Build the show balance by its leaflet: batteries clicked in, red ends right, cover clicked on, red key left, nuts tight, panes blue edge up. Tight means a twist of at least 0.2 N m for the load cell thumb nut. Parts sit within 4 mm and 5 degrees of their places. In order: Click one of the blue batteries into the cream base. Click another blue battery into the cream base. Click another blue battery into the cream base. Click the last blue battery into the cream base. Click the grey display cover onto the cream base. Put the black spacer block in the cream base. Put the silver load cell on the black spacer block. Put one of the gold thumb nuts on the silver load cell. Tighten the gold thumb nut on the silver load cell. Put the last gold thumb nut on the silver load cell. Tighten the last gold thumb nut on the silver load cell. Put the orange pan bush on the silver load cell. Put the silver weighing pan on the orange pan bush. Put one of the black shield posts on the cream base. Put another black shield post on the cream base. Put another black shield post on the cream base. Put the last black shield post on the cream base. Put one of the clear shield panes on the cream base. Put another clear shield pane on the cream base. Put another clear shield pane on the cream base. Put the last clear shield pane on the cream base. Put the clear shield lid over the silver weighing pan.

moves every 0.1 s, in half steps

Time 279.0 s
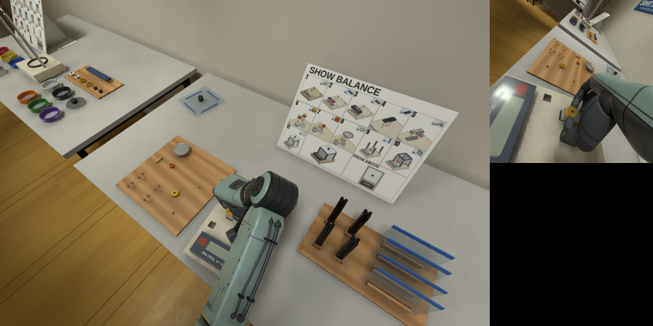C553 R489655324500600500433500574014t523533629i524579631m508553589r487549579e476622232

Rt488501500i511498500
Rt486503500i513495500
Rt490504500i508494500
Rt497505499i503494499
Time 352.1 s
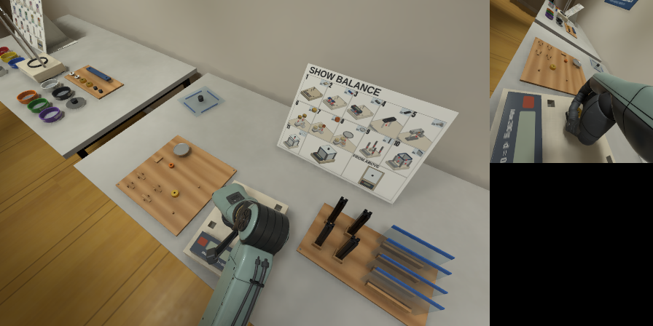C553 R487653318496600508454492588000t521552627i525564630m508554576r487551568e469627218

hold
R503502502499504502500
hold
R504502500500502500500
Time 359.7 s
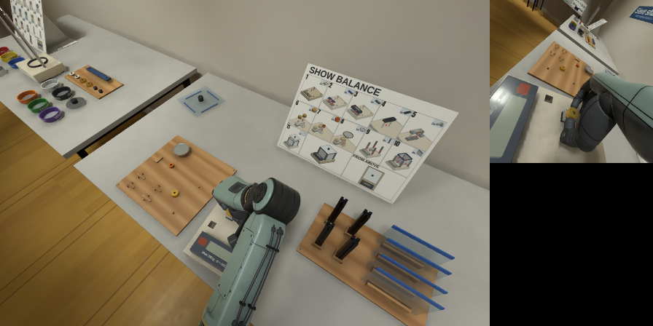C553 R488655324497600504432495573011t522534628i524575630m508552588r487549578e475623230

Rt500502499m500500496r500500496
Rt500502499i500496499m500500496r500500497
Rm500500496r500500497
Ri501496499m500500496r500500497
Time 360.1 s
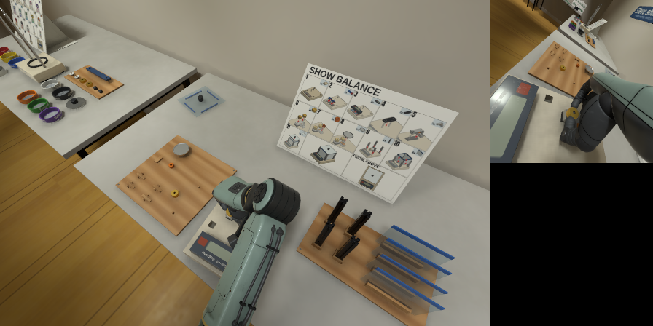C553 R488655324497600504432495573009t522535628i524574631m508552583r487549574e475623229

Rr500501497
hold
Rm500501498r500501498
Rr500501499
Rr500501499
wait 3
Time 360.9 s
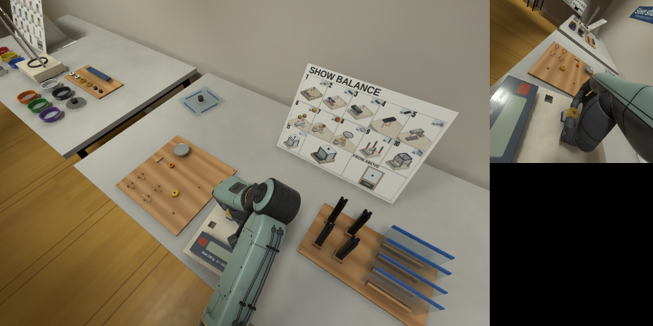C553 R488655324497600504432495573010t522535628i524574631m508553579r487551570e475623229

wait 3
Rt500502499i500499499m500500502r500500501
Rt500498500i500504500m500500503r500499503
Rt499497500i502505500m500500504
Rt494498500i506502500m500500503r500500503
Rt488501500i511498500m500500503r500500502
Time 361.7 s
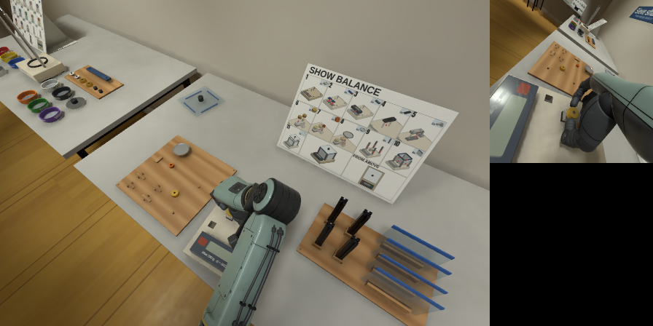C553 R488655324497600504432495573014t519533628i528578631m508553583r487550573e475623229

Rt486504500i512495500r500500502
Rt490505500i508494500m500500502r500500502
Rt497506500i502494500r500500502
Rt503507499i498493499m500500501
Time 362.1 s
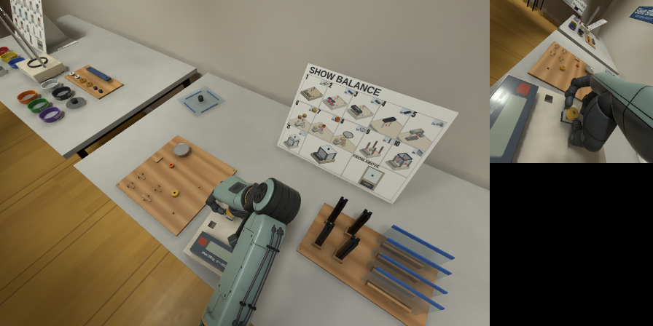C553 R488655324497600504432495573004t507539628i538571631m508553585r487550576e475623229

Rt505507499i496493498m500500501
Rt505504499r500500501
Rt505503499i497498499m500500501
Rt506502499i496498499
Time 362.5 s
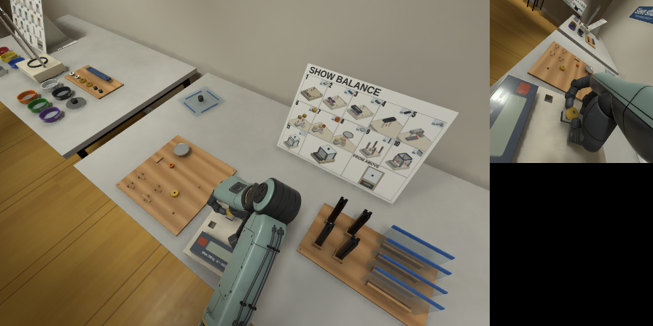C553 R488655324497600504432495573002t510540628i536569631m508553586r487550577e475623230

Rt507501498i494499498
Rt508501498i494499498
Rt509502498i494499498m500500501
Rt509502498i494497498
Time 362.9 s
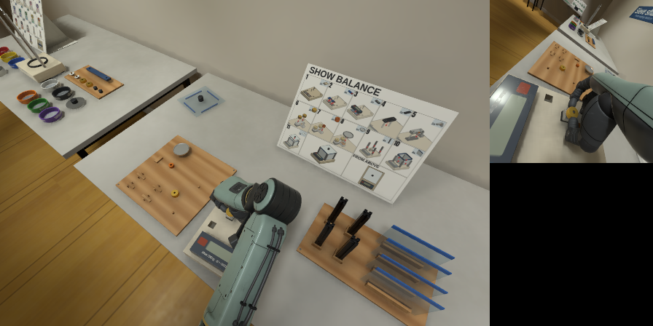C553 R488655324497600504432495573006t517538629i529574631m508553587r487550577e475623230

Rt508502498i495496498r500500501
Rt507503498
Rt503498500i498501500
Rt502496499i499504499
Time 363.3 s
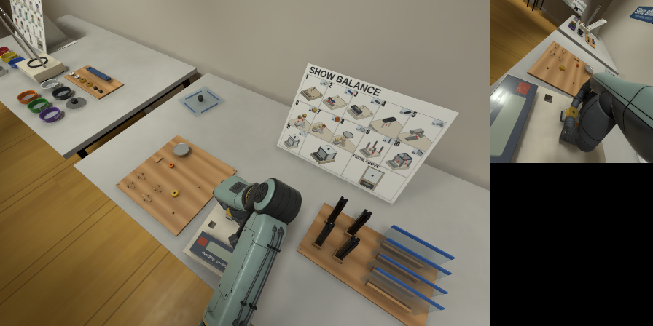C553 R488655324497600504432495573010t523535629i523575631m508553587r487550578e476623230

Ri499505499
Rt497498500i504503500
Rt490500500i510499500
Rt485502500i514495500
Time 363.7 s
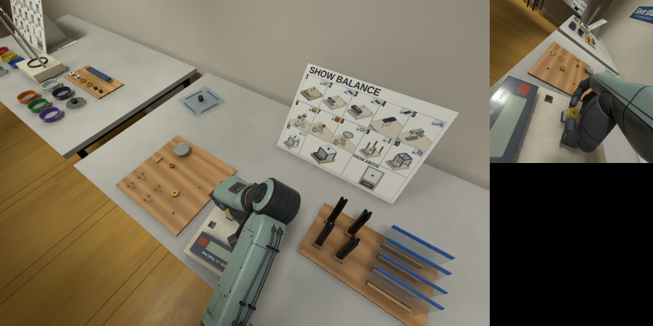C553 R488655324497600504432495573013t517533628i531578631m508553587r487550578e475623229

Rt486504500i511494500
Rt493505500i505494500
Rt500507500i499494499
Rt504508499i496493498
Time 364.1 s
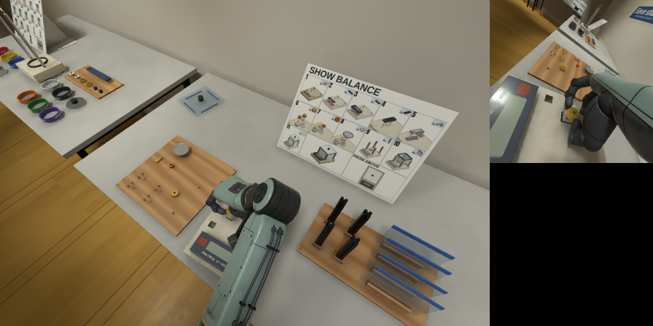C553 R488655324497600504432495573005t508538628i538571631m508553587r487550578e475623229

Rt505505499
Rt505503499i497497499
Rt505502499i496498499
Rt506502499i495498499
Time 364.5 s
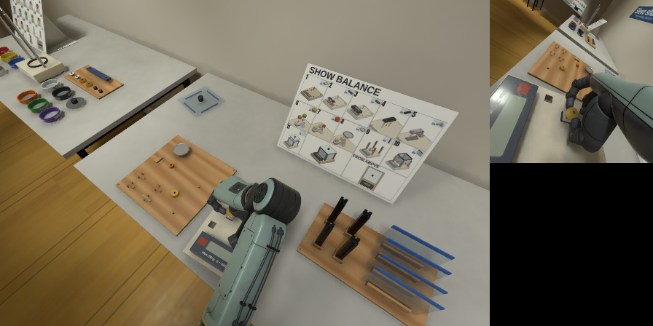C553 R488655324497600504432495573003t511540628i534570631m508553587r487550578e475623229

Rt508501499i495499499
Rt509501498i494499498
Rt510502498i494498498
Rt509502498i494497498
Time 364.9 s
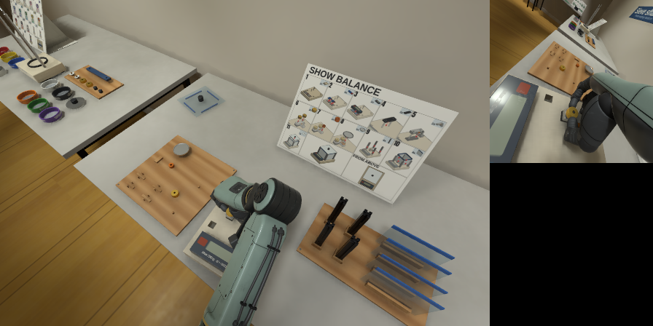C553 R488655324497600504432495573007t519537629i527575631m508553587r487550578e475623230

Rt507503498
Rt504498499i498500499
Rt503497499i499502500
Rt502496499i499504499
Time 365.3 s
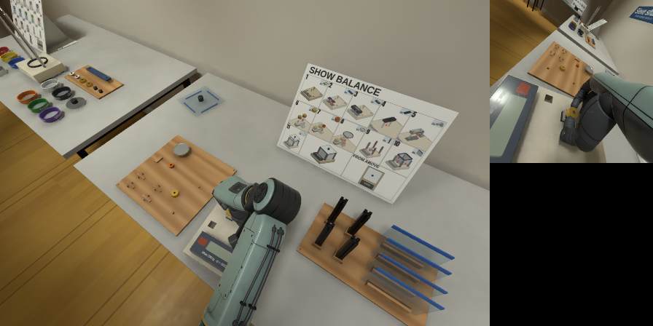C553 R488655324497600504432495573011t524534628i524576631m508553587r487550578e475623230

Rt498498500i501503500
Rt492499500i507501500
Rt486502500i512497500
Rt485504500i513494500
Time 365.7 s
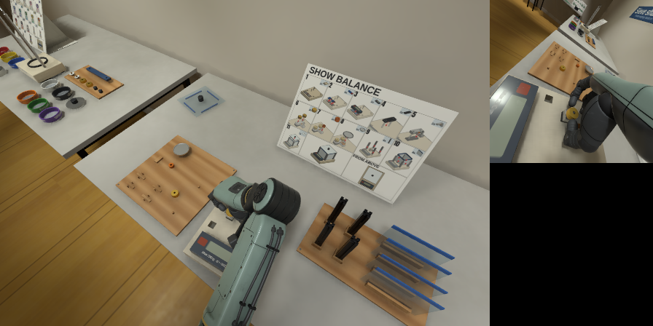C553 R488655324497600504432495573012t513534628i533577631m508553587r487550578e475623229

Rt491505500i508494500
Rt498506500i502494500
Rt503507499i497493498
Rt505507499i496493498
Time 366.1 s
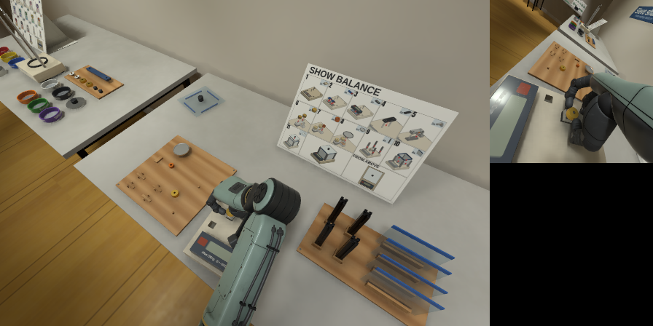C553 R488655324497600504432495573002t509540628i537569630m508553587r487550578e475623229

Rt505504499i497496498
Rt505503499i497498499
Rt506502499i496498499
Rt507502498i494499498
Rt508502498i493499498
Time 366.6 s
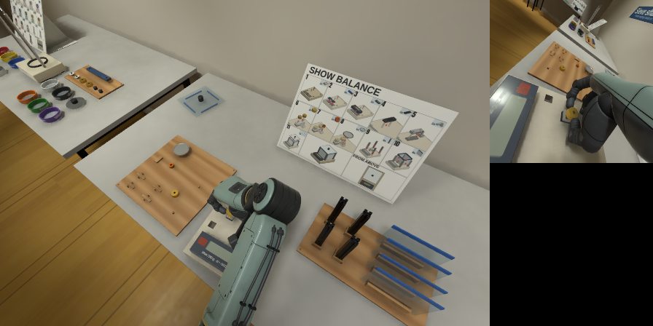C553 R488655324497600504432495573004t512538629i533571631m508553587r487550578e475623229

Rt509502498i493498498
Rt509502498i494497498
Rt508502498
Rt506503498i498495498
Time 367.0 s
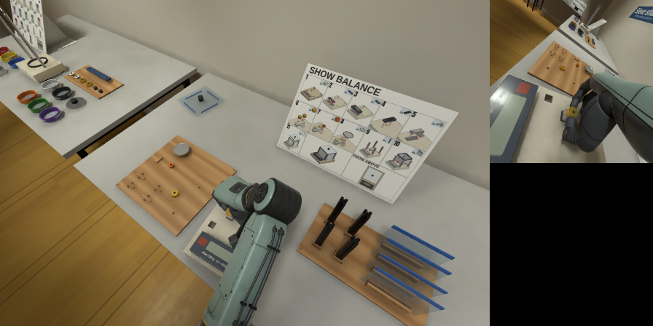C553 R488655324497600504432495573008t521537629i525575631m508553587r487550578e476623230

Rt503498499i499501499
Rt502496499i499504499
Rt500496500
Rt495498500i504503500
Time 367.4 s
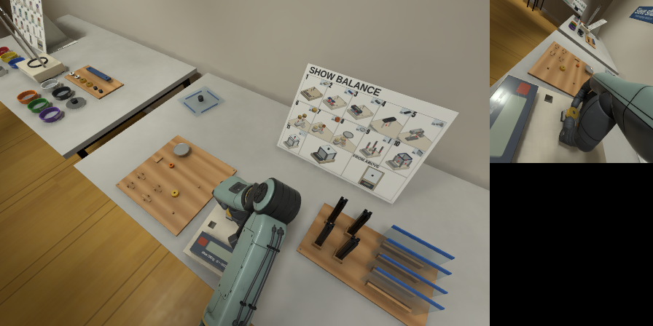C553 R488655324497600504432495573013t524533628i523578630m508553587r487550578e475623230

Rt488501500i510499500
Rt485503500i514495500
Rt488505500i510494500
Rt495506500i504494500
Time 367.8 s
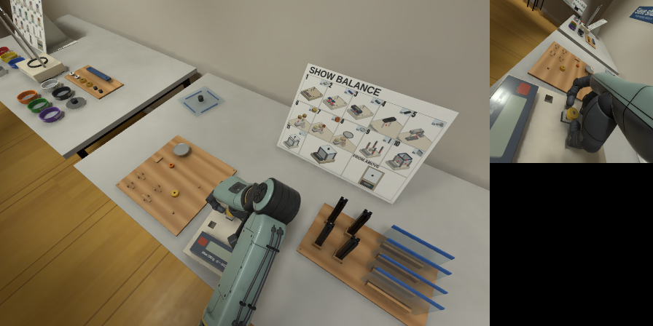C553 R488655324497600504432495573011t511534628i536576631m508553587r487550578e475623229

Rt501507499i499493499
Rt504507499i496493499
Rt505505500
Rt505503499i497497499
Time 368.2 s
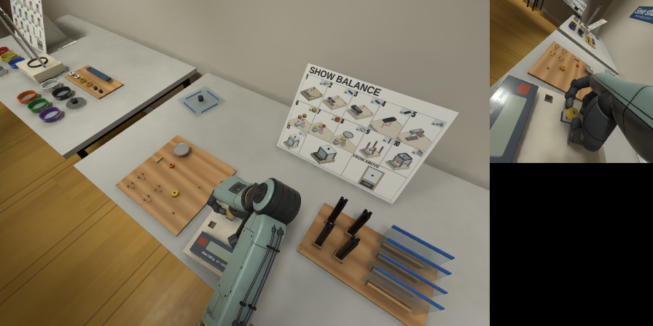C553 R488655324497600504432495573001t509541628i536569631m508553587r487550578e475623229

Rt505502499i496498499
Rt506501498i495499498
Rt508501498i494499498
Rt509502498i494499498
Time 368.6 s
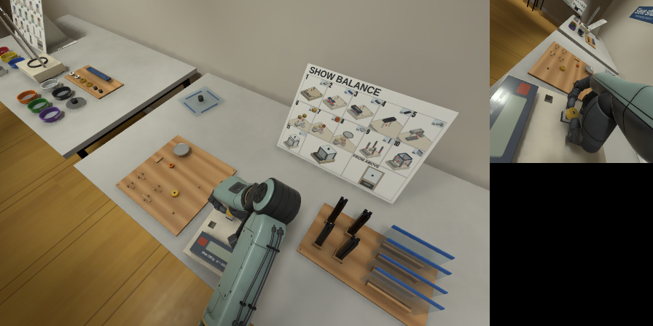C553 R488655324497600504432495573005t513538629i532572631m508553587r487550578e475623230

Rt509502498i494498498
Rt509502498i495496498
hold
Rt504498500i498500500
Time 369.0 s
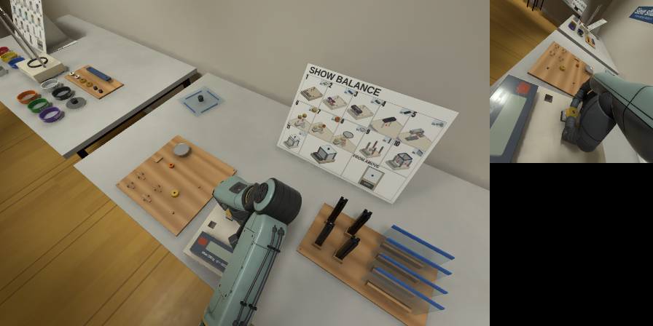C553 R488655324497600504432495573008t522537629i524575631m508553587r487550578e476623230

Rt502497499i499503499
Rt501496499i499504499
Rt497497499i502503499
Rt491499500i508500500
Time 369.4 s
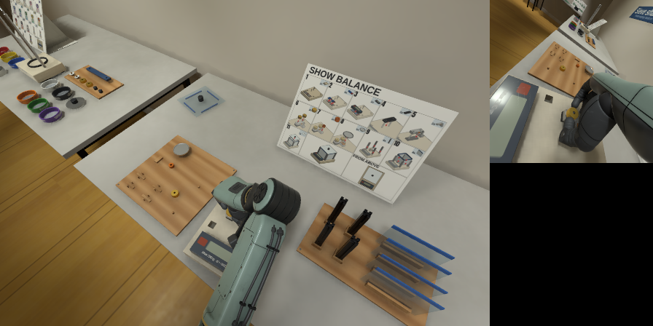C553 R488655324497600504432495573014t523533628i524579630m508553587r487550578e475623229

Rt486502500i513497500
Rt486505500i513494500
Rt492506500i507494500
Rt499506500i501494500
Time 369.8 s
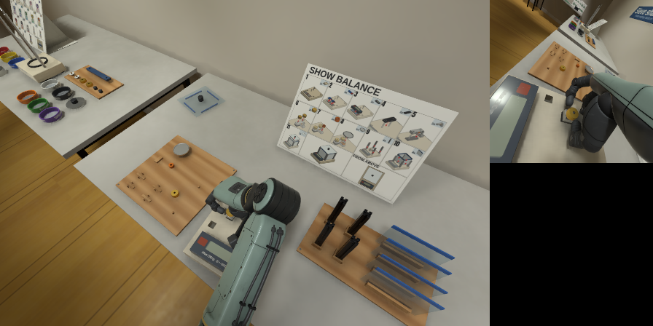C553 R488655324497600504432495573008t507536628i538573631m508553587r487550578e475623229

Rt504507500i496493499
Rt505506499i496493498
Rt505504499i497496499
Rt505503499i496498499
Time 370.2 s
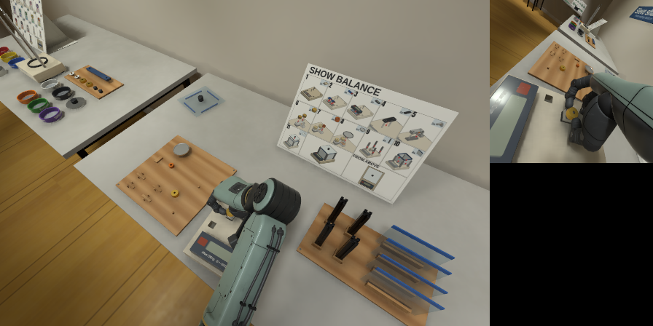C553 R488655324497600504432495573002t510540628i536569631m508553587r487550578e475623229

Rt506502498i495498498
Rt507501499i494499498
Rt509501498i494498498
Rt510502498i494498498
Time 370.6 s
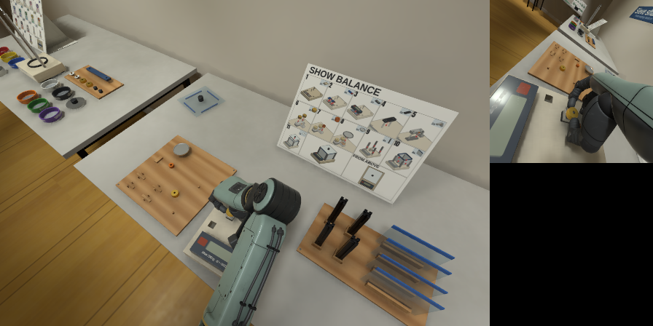C553 R488655324497600504432495573006t514538629i530573631m508553587r487550578e475623229

Rt509502498i494496498
Rt508503498i496495498
Ri498495498
Rt502498499i499502499
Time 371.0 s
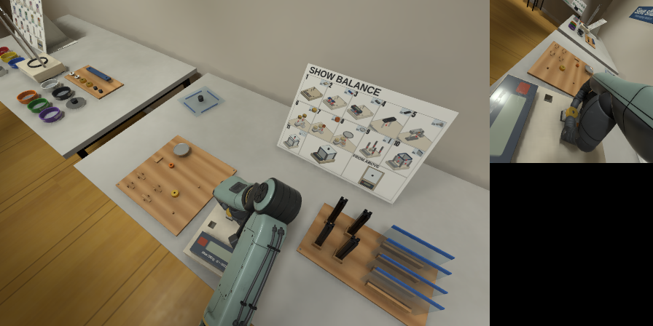C553 R488655324497600504432495573008t523536629i524575631m508553587r487550578e476623230

Rt502496499i500504499
Rt500496499
R498500499t494498500i506502500
Rt487501500i511498500
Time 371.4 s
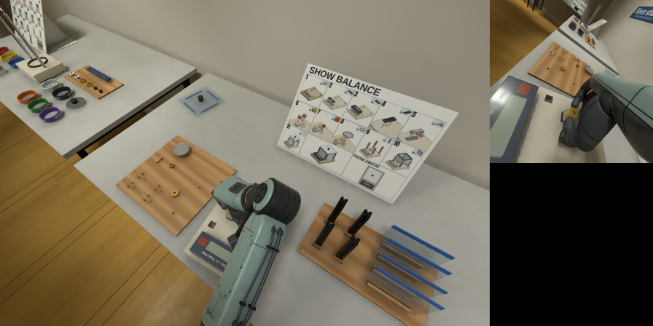C553 R488655324497600504432495573014t522532628i525579631m508553587r487550578e475623229

Rt484504500i514495500
Rt489505500i509494500
Rt496506500i503494500
Rt503507500i498493499
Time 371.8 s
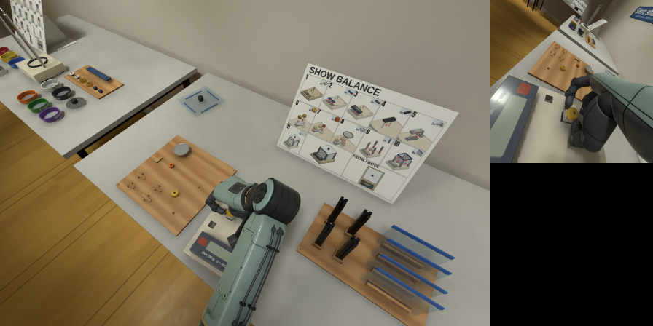C553 R488655324497600504432495573008t507536628i538573631m508553587r487550578e475623229

Rt505507499i496493498
Rt505504499
Rt505503499i497498499
Rt506502499i496499499
